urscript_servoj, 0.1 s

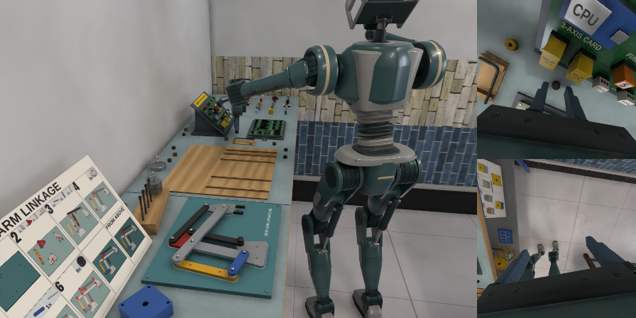R joints 89 43 -76 80 -93 103 -143, 537 -266 241, 0 0 -100, 0 -100 0, 110. L joints 52 60 -59 77 -108 83 -82, 482 443 33, -1 1 -100, 100 -9 -1, 32. Torso joints 428. Base. Camera -1215 746 652, 89 -16 -42, -19 -98 -1
servoj([1.5449, 0.7446, -1.3180, 1.3967, -1.6316, 1.7989, -2.4989]) # right
rq_move(0) # right
servoj([0.8990, 1.0427, -1.0274, 1.3418, -1.8836, 1.4550, -1.4340]) # left
rq_move(181) # left
set_torso([0.428])
set_base([0.000, 0.000, 0.0000])

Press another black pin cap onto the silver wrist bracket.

servoj([0.8813, 1.0350, -1.0297, 1.3237, -1.8828, 1.4257, -1.4442]) # left
set_base([0.000, 0.000, 0.0003])
